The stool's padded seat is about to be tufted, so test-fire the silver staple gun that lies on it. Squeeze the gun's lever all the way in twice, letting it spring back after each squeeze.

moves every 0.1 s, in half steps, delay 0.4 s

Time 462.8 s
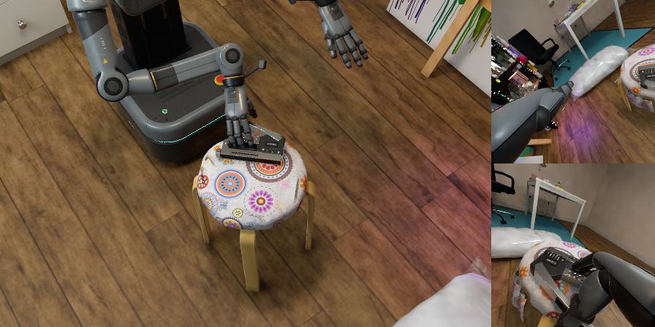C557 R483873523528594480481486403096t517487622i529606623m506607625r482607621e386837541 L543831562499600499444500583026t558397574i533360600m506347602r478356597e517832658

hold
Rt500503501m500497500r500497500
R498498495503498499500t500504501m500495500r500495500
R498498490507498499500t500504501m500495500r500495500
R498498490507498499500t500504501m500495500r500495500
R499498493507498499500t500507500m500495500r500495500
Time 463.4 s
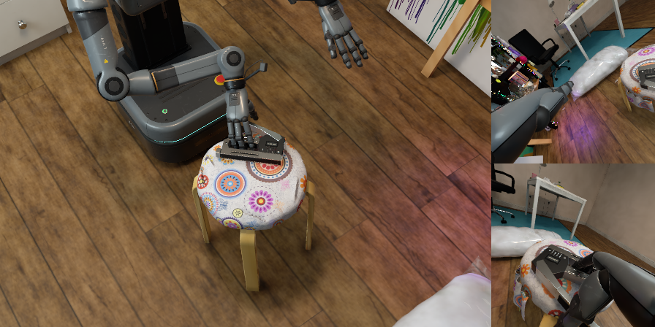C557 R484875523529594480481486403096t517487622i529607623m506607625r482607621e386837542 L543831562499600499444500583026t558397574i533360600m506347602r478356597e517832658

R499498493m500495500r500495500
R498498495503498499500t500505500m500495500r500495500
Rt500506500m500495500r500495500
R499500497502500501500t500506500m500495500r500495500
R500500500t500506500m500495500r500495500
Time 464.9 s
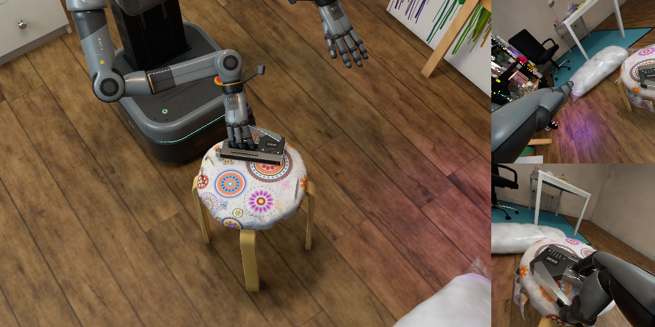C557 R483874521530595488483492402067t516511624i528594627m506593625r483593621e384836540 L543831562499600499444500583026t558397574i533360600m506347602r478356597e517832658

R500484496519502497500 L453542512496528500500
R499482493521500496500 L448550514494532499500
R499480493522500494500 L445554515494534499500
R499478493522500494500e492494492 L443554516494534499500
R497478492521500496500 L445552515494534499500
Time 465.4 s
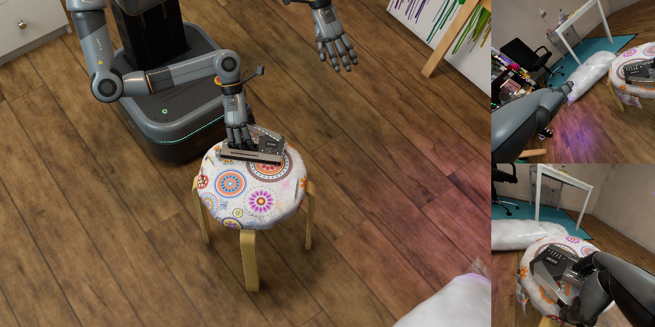C557 R483872520531595496483501401065t515511623i528592626m506592625r483593621e383836540 L537837564500600497456503590026t558397574i533360600m506347602r478356597e513834663

R498480490522500494500 L445552515494534499500
R498480490522500494500 L445554515494534499500
R498480490521500496500 L446552514493534501500
R499482488523500497500 L449550512493532501500
R499482488524502495500 L450548509494532499500
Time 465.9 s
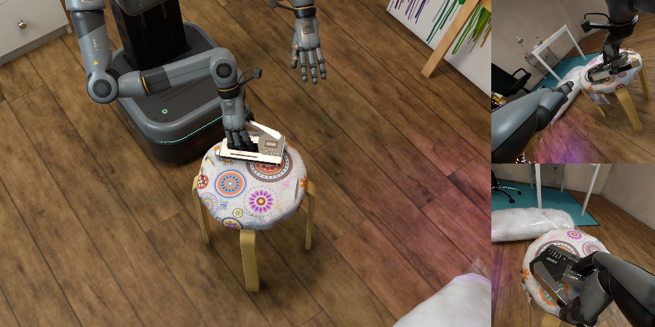C557 R483868519534593516484523404065t515511623i528593626m506592625r483593621e381835539 L522851568499600491487509599026t558397574i533360600m506347602r478356597e503836677

R497480488522502494500 L454544502494532499500
R497482488521500496500 L453546488494526499500
R497482486521500496500 L453546468496518500500e492522473
R497482486522500494500 L458540440
R497484486522500494500t504539490i499480500m500479498r500495500 L465532421
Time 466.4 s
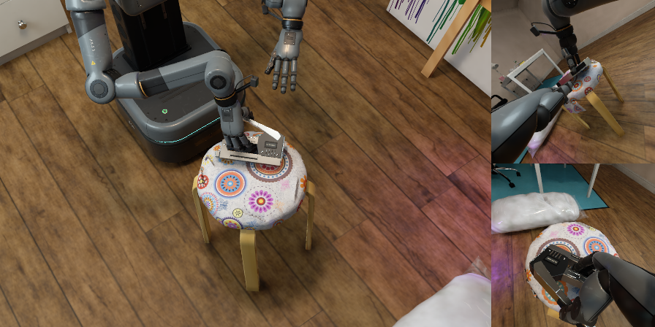C557 R483863516538585535484544411065t515511623i528593626m506593625r483593621e381835538 L508865570496599485519515597026t558397574i533360600m506347602r478356597e498834687

R496484485522500494500 L469526417
R496484485524500495500 L472524418
R496486485523500497500 L477520427498500499500
R497486486521500496500 L481520435
R497488488519500495500 L484530447
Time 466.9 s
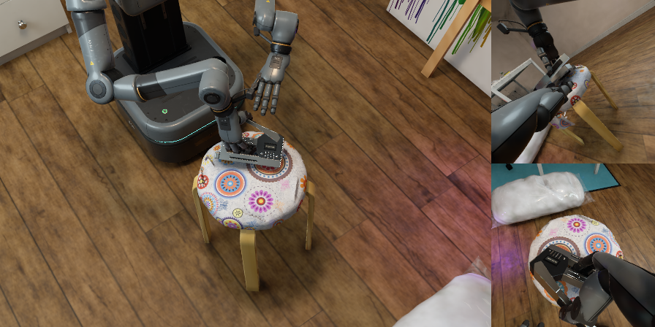C557 R482859513541574552487562423065t516512623i528593626m506593625r483593621e382834538 L497876556495599484529517594026t558397574i533360600m506347602r478356597e497841676

R498488490514500497500 L485542459
R498488495507500499500 L493554475
R500486500 L496564489i500497496
R500482500 L498566499i500499498
R500474500 L498562504i500499498m500503503r500502503
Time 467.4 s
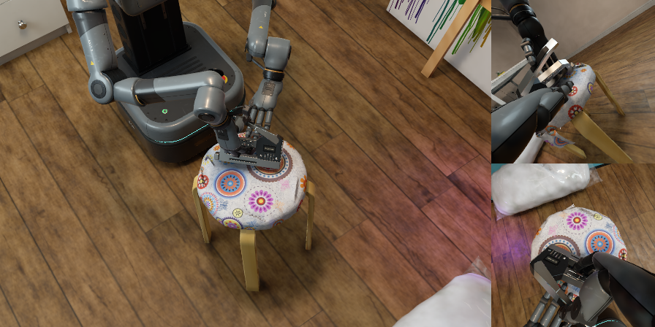C557 R481856509544561566489576437065t516512623i528593626m506593625r483594621e385833536 L491884537494598484529517594027t558397574i533360600m506347601r478356597e496846658

R500470500e499492488 L499552508i500501499m500505506r500504506
R501466498e499490488 L497542507i500503502m500508510r501506508
R502464496m500476497r500494501 Li499504504m500511513r501508511
R502464496 Li499506505m500512514r501510512
R501464498i498476501r500494501 L499536508m500513515r501510512
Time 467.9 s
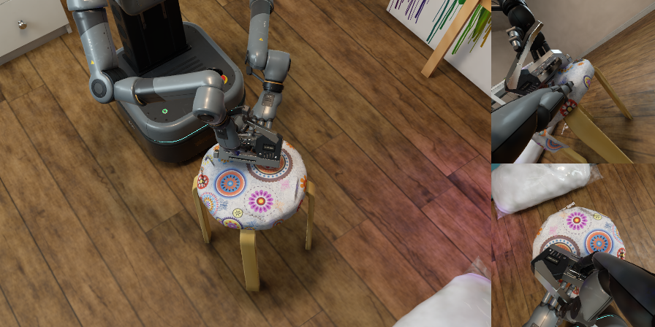C557 R481853509544560567489578438065t517514623i528596625m506595625r483595621e386832535 L490893534493596474529527592033t558397574i534353591m506341593r478351590e493847656

R503464499 Lm500514515r501511512
R503464497r500495501 Li499505505m500515516r501511512
R503466497 Li499506507m500515517r501512513
R503466497e497488488 Li499506508m500516517
R503466497r500495501e494484484 Li499507509m500516518r501512513
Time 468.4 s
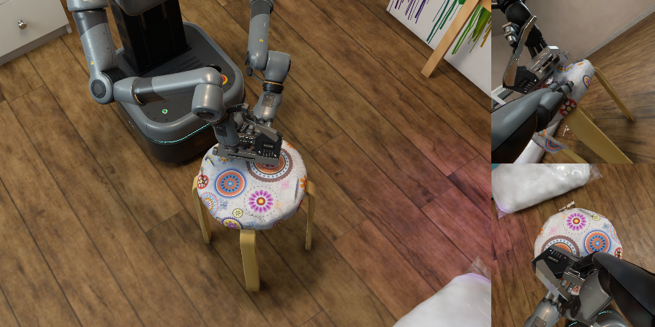C557 R481849509543559568488579440066t517517623i528599624m506598625r483598621e386830534 L490893533493596472529529591032t558397574i534353589m506342595r478352592e493848657

R502468496 Li499507510m500517518r501512513
Li499508510m500518518r501512513
Li499508510r501512512
Li499509511m500518517r501512512
R503472497 Li499509511m500518517
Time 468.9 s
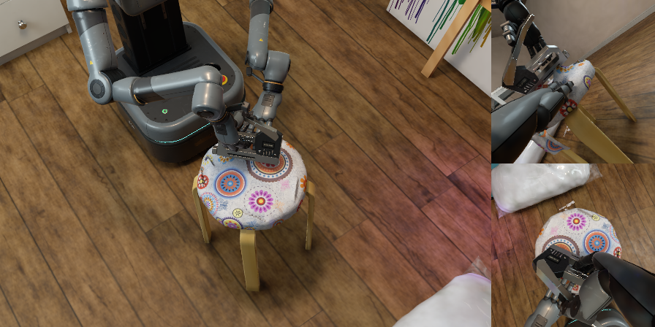C557 R481848509543558569488580441066t518519623i529602624m506601625r483601621e386829532 L490893533494595471529530591030t558397574i534355591m506344598r478354595e493848657

R505474504484500497500
R505478509477498499500 Li499509510m500518516
R506480511476498500500
R505482513476500500500 Li499509510
R505482513474500500500 Lr501510509
R502470510474498500500
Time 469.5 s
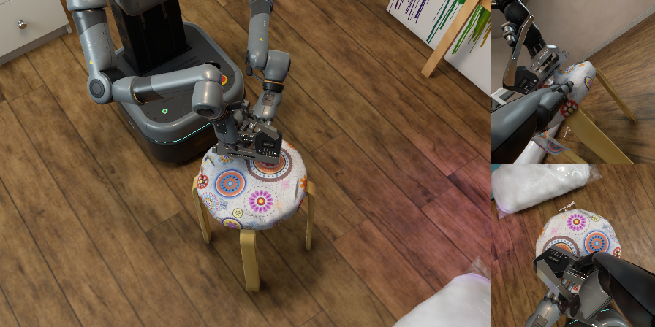C557 R481847510543560567488578439066t518519623i529602624m506601625r483601621e386829532 L490892533493595470529531591028t558397574i533356595m506347601r478356598e493847657

R502470505477498499500 Li499509509m500516515
R503476503481498498500 Lr501508508
R503478503
hold
Lm500516515r501508508
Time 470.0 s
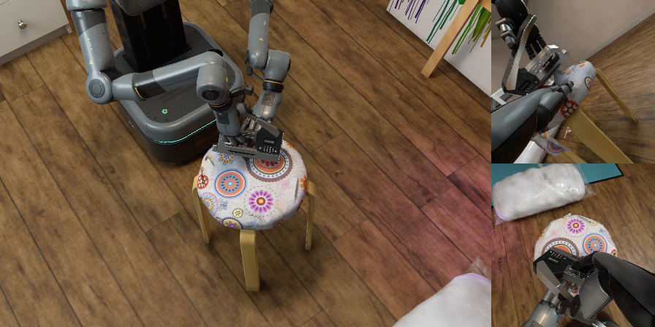C557 R482848514541572557485566427066t518519623i529602624m506600625r483600621e384830533 L490892533493595470529531591028t558397574i533357596m506348602r478357599e493847657

hold
R502480496 Lr501507507
R500484496489500500500
R501490494485500500500
R501494494483498499500
R500496491482498501500 Lr501507507
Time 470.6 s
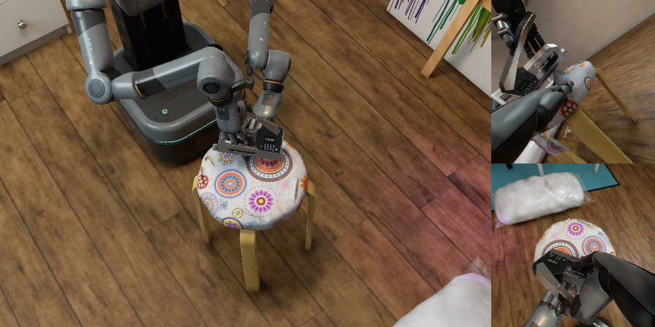C557 R482848514540574553486563423066t518519623i529602624m506600625r483600621e384830533 L490892533493595470529531591028t558397574i533357596m506347601r478357598e493847657

R499496488482500501500
R499494488482500501500 Li499509508m500517515
R498502495488500501500i499486500m500471496r500494501
R500502496493500501500 Li499509508r501506507
R500500496495500502500
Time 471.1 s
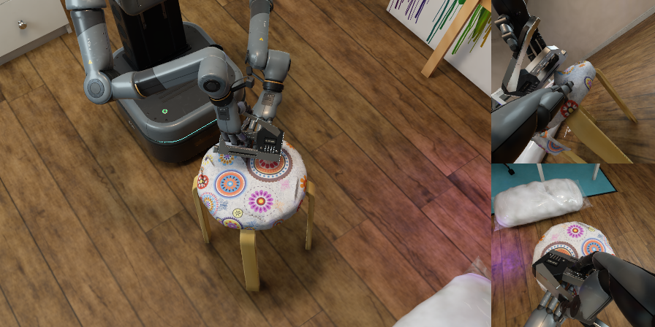C557 R482850514540578548486557419065t518518623i528600624m506599625r483599621e383830533 L490892533493595470529531591028t558397574i533357596m506347601r478356598e493847657

hold
R500500496 Lr501507507
Li499508509m500516515
hold
hold
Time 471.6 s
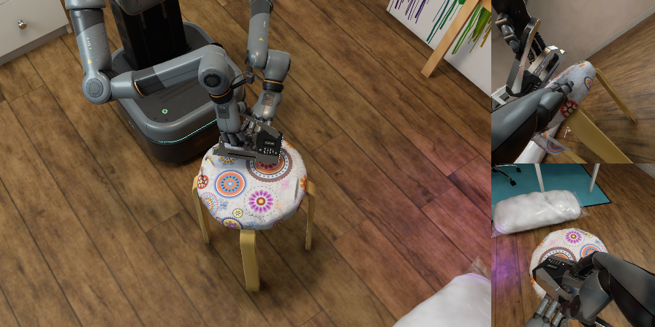C557 R482850512539583541486549414061t518518623i528591625m506599625r483599622e382829532 L490892533493595470529530591027t558397574i533358596m506347601r478356597e493847657

hold
L498514510
L500484511
L504464515e509498484
L508454527i500504504m500510509r500503503
R500500500 L514460552i500501501m500506505r500500501
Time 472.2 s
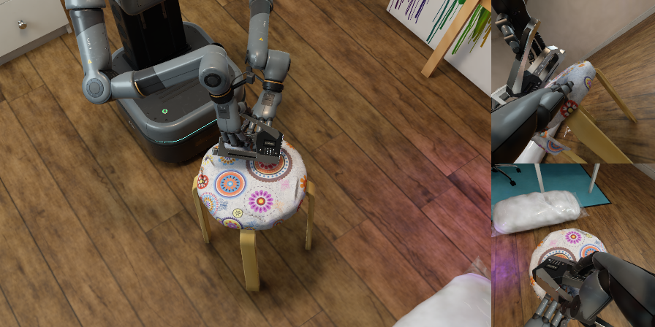C557 R482850512539583541485549414061t518518623i528591625m506599625r483599622e382829532 L490892533493595470529530591028t558397574i533357596m506347601r478356597e493847657

Rt502533490i500488500m500472497 L524472574i501495495r500496496
R499498502498500499500 L528476586i501493493m500501500r499495494
L529474589i501494494m500492493r500497496
R498500505494500499500 L537470586502502501500i500497496m500489491r500497497
R498504510487502499500 L548466575499504502500m500490491e519458567
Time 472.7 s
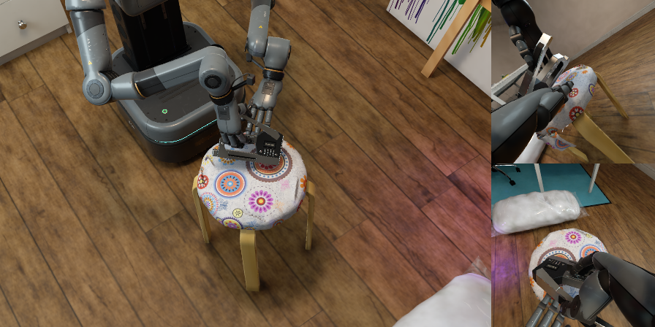C557 R482851511539583541485549414061t518518623i528591625m506599625r483599622e382829532 L491882540494598480529520593018t558397574i532365605m506359614r479361603e495846660

R497508516479502497500 L563458560497508503500m500494494e528454551
R497516521476500496500 L571454546494512504500m500499499e538454534
R499520522473500497500i500488501r500495500 L577450538493514506500m500500499r500500499e536458522
R499522523471502496500i500488501r500496500 L578450536493514506500m500499499
R500522524469502495500i500488500r500495500 L578448536490514507500m500497496r500500499
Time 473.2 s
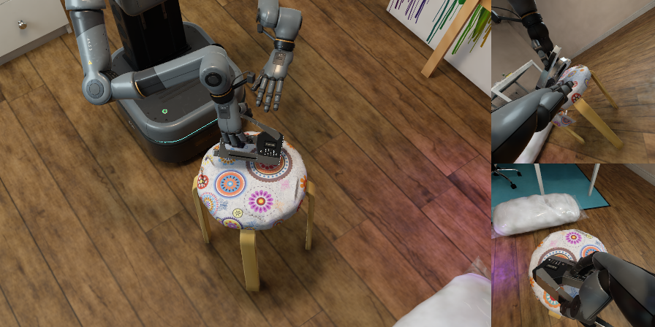C557 R482852513540584536485545412061t518518623i528591625m506599625r483599622e381830533 L501875563494598481530519593026t558397574i533358597m506350605r478355597e498837681

R499526523469502495500i500489500r500494501 L576450535490512507500m500498497r500500501
R500528520471500496500i500489500r500494501 L570454530493512506500m500498497r500500501
R501530518471500496500i500489500r500494501 L560460526494510504500m500497497
R499532517469502495500i500489500r499495501e495506507 L546470520497508503500r500499499
R499532517469502495500t503534490i501489500r499495500 L531480514499506502500r500498497
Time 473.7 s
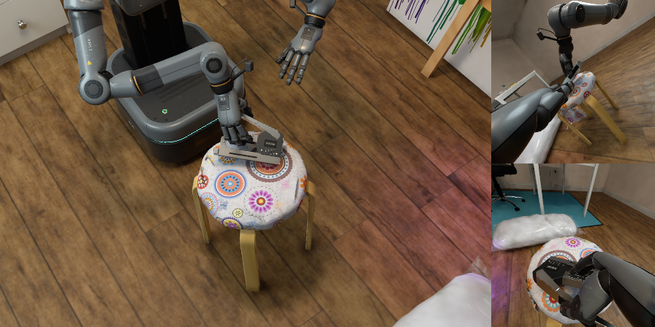C557 R482858518543589513485521403060t518518623i528590626m506599625r483598621e377833536 L521861573487596475541528587028t558397574i533358596m506347602r478356596e507827688

R501528513474500495500i501490501r499495500 L516490507m500499498
R501524512479500497500i501490501r499495500 L505498502500500500500m500500499
R500518509484500497500i501490500r499495501 Lm500501501r500499498
R501512507490500498500t501527493i501492500m500483499r500496501 Lm500501501r500499498
R500506504496500500500t500509499i500497500m500493500r500499500 Lr500499498
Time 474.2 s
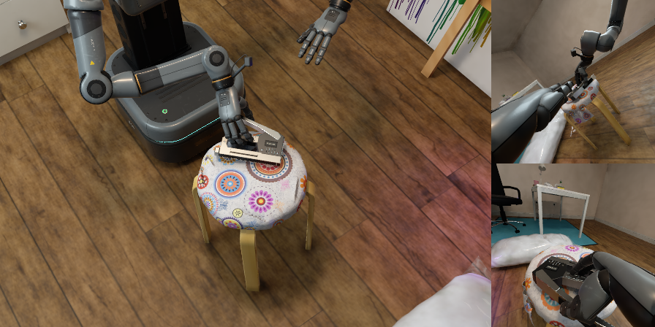C557 R482867521547587487484493401060t518517623i527590625m506598625r483597621e375836539 L536852580481594471548534581028t558397574i533357596m506346601r478355597e511824686

R501502503t500499500i500500501m500500501r500500499
R500500504i500501500m500500501r500501500
R500500504t500502499i500502500m500501500
R500500504t500502500i500503500r500501501
Rt500498500i501506501m500503500r500503500
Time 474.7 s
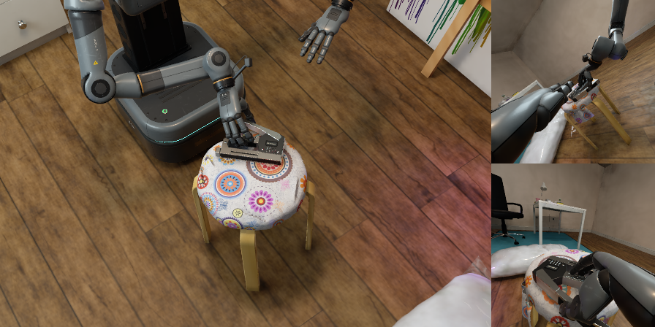C557 R483872523548584475484480403064t518515624i528590625m506599625r483598621e376837541 L536851580481594471548534581028t558397574i533357596m506347601r478358600e512824686

Rt499487500i501510499m500505500r500504500
Rt499477499i501510498m500505499r500505500
Rt499477497i501507498m500502499
Rt500488498
hold
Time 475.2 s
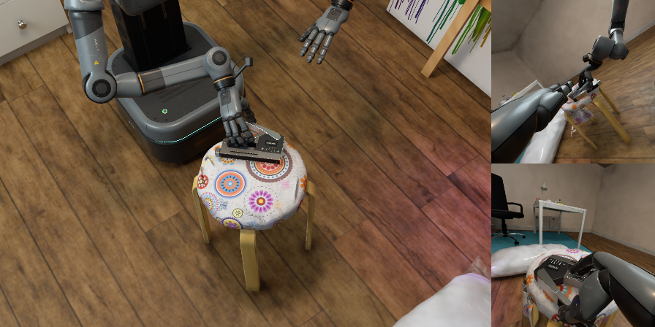C557 R483872524548584475484480403072t518511624i528595626m506603625r482602621e376837541 L536852580481594471548534581028t558397574i533357596m506347601r478358601e512824686

hold
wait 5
R500502500502502505500
R503506499505504513500
R504506500506506516500
R503508499507508518500
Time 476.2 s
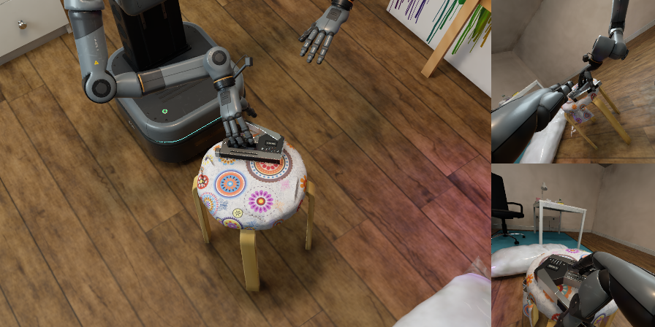C557 R483872524548584475484480403096t517487622i529606624m506607625r482607621e376837541 L536852580481594471548534581028t558397574i533357596m506347601r478358601e512824686

R503508499506508516500
R503506497505506513500
R503504497504504511500
R502502501503502508500t500505502i500498501m500497500r500497500e512496497
R499502497505500504500t500507502i500495501m500495500r500495500
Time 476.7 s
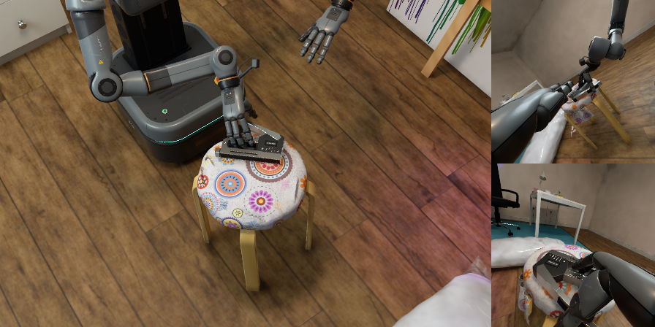C557 R483874524537590477482483403096t517487622i529606624m506607625r482607621e382838542 L536852580481594471548534581028t558397574i533357596m506347601r478359601e512824686

R497500492504500500500i500499500m500495500r500495500
R498498490507498499500t500506500i500502499m500495500r500495500
R498498490507498499500t500505500m500495500r500495500
R497498492505498498500t499504500m500495500r500495500
R498498495504498500500t499505500m500495500r500495500
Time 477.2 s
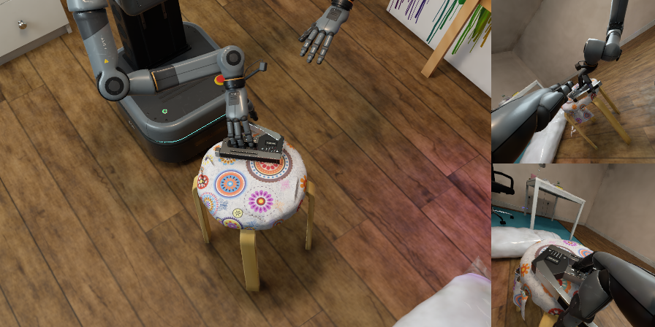C557 R484875523529594480480485403096t517491623i529604624m506604625r482604621e386837542 L536852580481594471548534581028t558397574i533357596m506347601r478359601e512824686

R500500496m500495500r501495500
Rt500504500m500495500r501494500
Rt500499500m500495500r501494500
Rt500506500i499492502m500498500r500497500
Rt501522500i499484504m500495500
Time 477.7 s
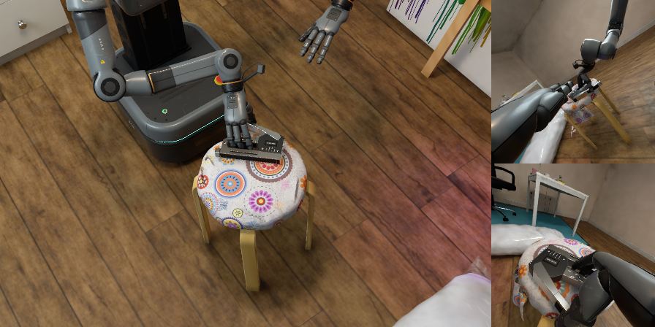C557 R483874521530594485482491402085t517499624i529606623m506596624r483597621e384837541 L536851580481594471548534581028t558397574i533357596m506347601r478359601e512824686

Rt502536497i498478504m500491500
Rt502539494i499479501m500487499r500493501
Ri499482500
Rt503535493i499482500m500485499
Rt503536492i499481499m500484498
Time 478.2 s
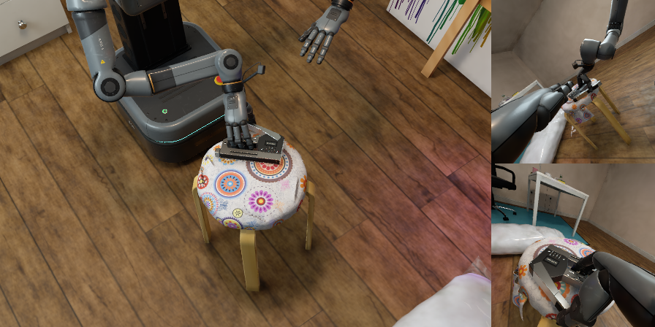C557 R483874521529594486482491402072t517506624i528594626m506593625r483594620e384837541 L536852580481594471548534581028t558397574i533357596m506347601r478358601e512824686

R500498500503500499500t503537492i499480499r500494500
R498494499508500497500t503537491i498479498m500483498
R499490497514500497500
R500480496521500496500t504539491i498479499m500482499r500494500
R499472493527500494500t504539490i498478498m500481498
R498464490529500493500
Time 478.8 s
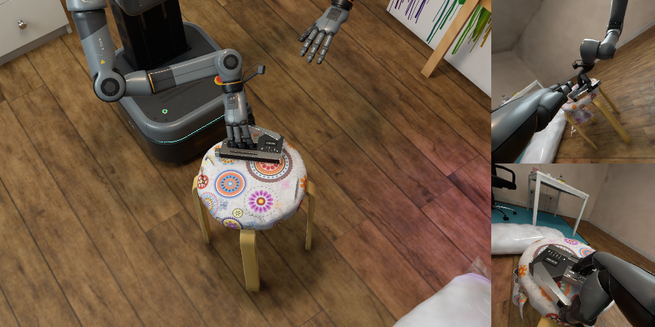C557 R483874521529595486482491402065t516510624i528591626m506592624r483593621e384837541 L536852580481594471548534581028t558397574i533357596m506347601r478358601e512824686

R499456488534500493500e496492489
R500448485534502493500r500494501e503490488
R502446481532504492500e510492491
R505452483532508492500e515494496
R508462482529510493500 L498498499
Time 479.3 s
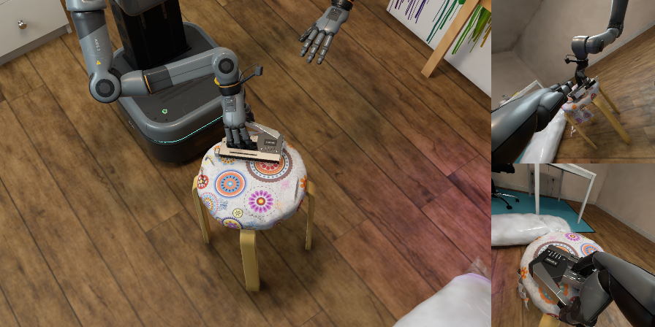C557 R483869520533594506482513403064t515510624i528590625m506591625r483592620e382837541 L536852580481594471548534581028t558397574i533357596m506347601r478359601e512824686

R508470477527512492500 L489498491
R508476477528514490500 L476498481497502501500
R507478475527516488500 L462498468497504503500
R507480475527516488500 L452498459497504503500
R505484474525516487500 L447496453496506500500
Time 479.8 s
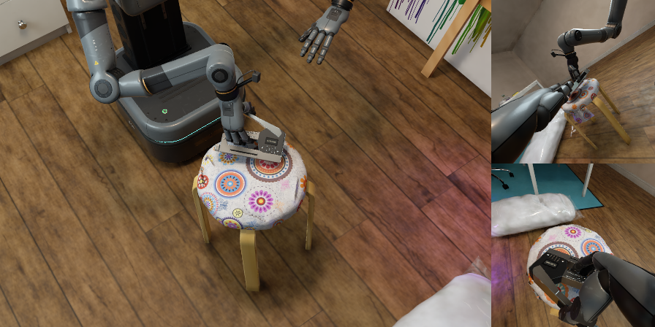C557 R484858516540585534478544413064t516511623i528591625m506591625r483591621e385835539 L536852580481594471548534581028t558397574i533357596m506347601r478359601e512824686

R505486474523516486500 L442496448496506500500
R503488473523516486500 L440496448495506502500
R501488472524516484500 L440496448495506502500
R500490474525514483500 L439496449495506502500
R498492475523514482500 L439496449495506502500
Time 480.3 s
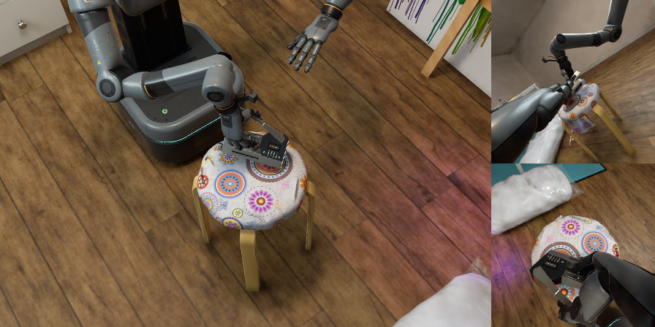C557 R486853510553569549472569433064t517511623i528591625m506591624r483591621e390834540 L525851570479593470550537578028t558397574i533357596m506347601r478359601e512826682

R496492474523514482500t501538491i498476499m500481498 L440498448495506502500
R493494475524514480500 L441498446494506504500
R493498475525512478500 L443498447495504502500
R493502477523512477500 L443500445496504500500
R490512478523510477500 L444504443
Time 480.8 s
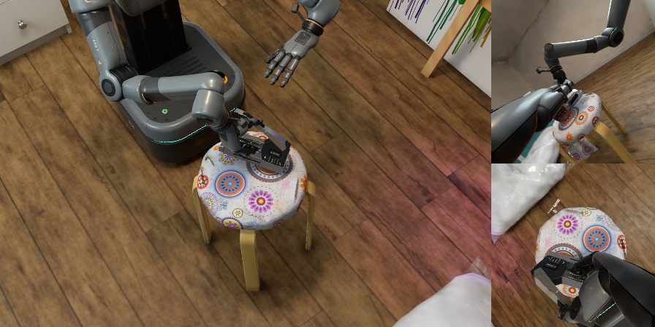C557 R487851503568548555474587457064t518511623i528591625m506591624r483591621e392835541 L509850556475591468554541574028t558397574i533357596m506347601r478359601e513830672

R488524477524508475500t499537491i498476499 L449506443497502501500
R489526480521506477500 L455506448
R489524484518504479500 L461506455497502501500
R492516488514502484500 L471504466
R495512491509500489500 L482504477497500501500
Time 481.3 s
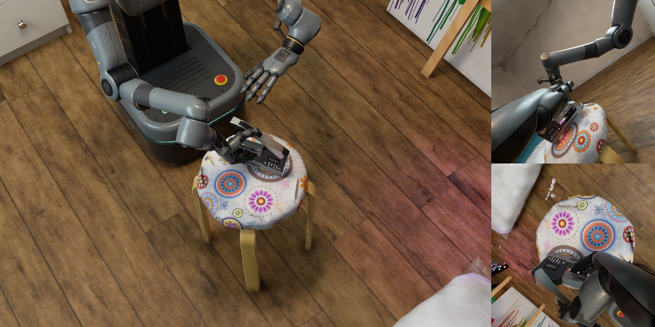C557 R485851496581521555486598483063t517512623i528592625m506591624r483591621e391836542 L493851540472590466556544570028t558397574i533357596m506347601r478359601e513835659

L490502489
L497500497
Rt503539491i499479499
hold
L499500497
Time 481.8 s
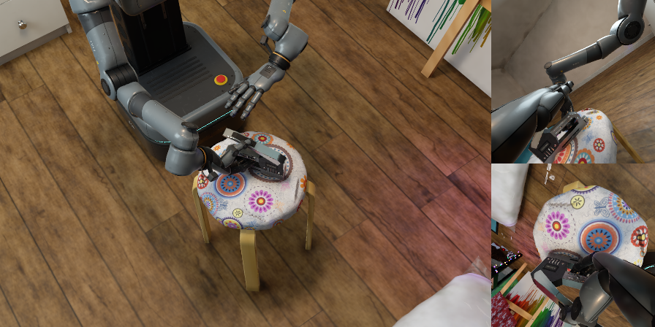C557 R483855492584499555500600501063t515511623i527590625m506590625r484590621e391836542 L483852529471589466557545569028t558397574i533357596m506347601r478359601e511837648

R500502500 L486502487500496500500
R500500500499500497500 L469502476500490500500
R498500499500500496500 L458502466500484500500
L451504461498482499500
R500500500 L450506461498480499500
L451508463498480499500
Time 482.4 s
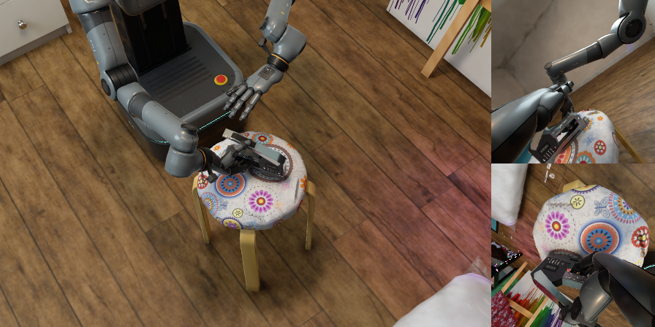C557 R483855492584499555500600501063t515511623i527590625m506590625r484590621e391836542 L482852527471589465556546569028t558397574i533357596m506347601r478359601e510838647

L462514472500488500500
L477522483500494500500
L490524493
L496522498
L500516500r500499498
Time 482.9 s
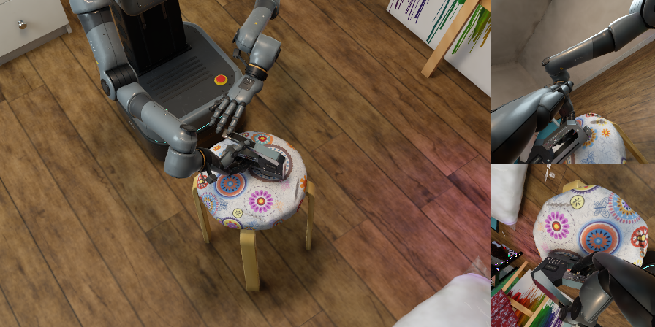C557 R482855492583498555501600502063t515511623i527590625m506590625r484590621e391836542 L469854517478589460543546578028t558397574i533357596m506347601r478359601e500844640

L501512503r500499498
hold
Lr500503502
Lr500501499
R504500502 L499516502r500503502
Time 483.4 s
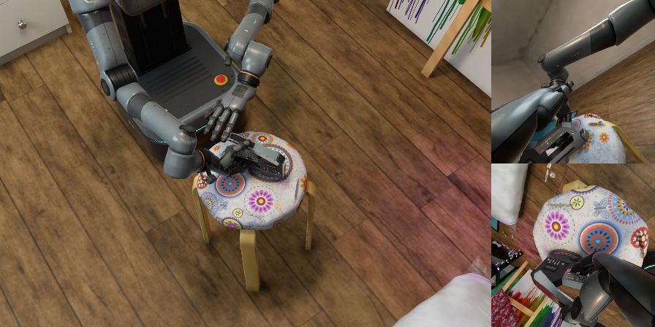C557 R482855492583498555502600502062t515512623i527590625m506590625r484590621e391836542 L466858514478588458541547578028t558397574i533357596m506347601r478356597e496846639

R504502502 L499528502r500500498
R504504502t505537491i498478499r500496499 L498538504r500501498
R504506502 L498548504r500503501
R504508502 L497554503r500503501
R502512501r500494500 L496556505507502499500r500504503
